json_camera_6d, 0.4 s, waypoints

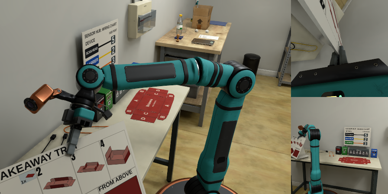R -221 156 778, -20 94 -29, 60 -12 -79, 3. Base. Camera 767, 5 -89 -45
{"arm": {"position": [-0.221, 0.156, 0.778], "rotation": [0.778, 0.326, 0.536, 0.596, -0.118, -0.794], "gripper": 0.003}, "base": [0.000, 0.000, 0.000]}

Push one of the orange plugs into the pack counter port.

{"arm": {"position": [-0.221, 0.178, 0.774], "rotation": [0.790, 0.335, 0.514, 0.577, -0.121, -0.808], "gripper": 0.001}, "base": [0.000, 0.000, 0.000]}
